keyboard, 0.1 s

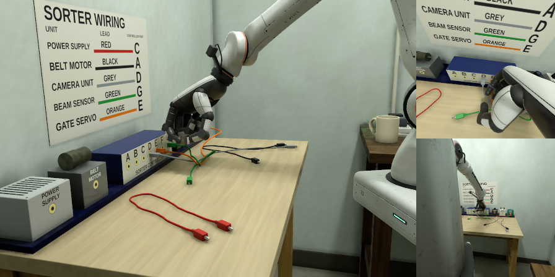R -64 225 1010, -11 90 -43, -84 15 52, 10, tips 24 44 154, 25 90 157, 9 62 105, -14 57 93, -30 55 84. Base. Camera 303, -1 20 98, 100 3 0

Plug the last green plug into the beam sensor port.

> d2 f3 s7 i1 q4 j2 x1
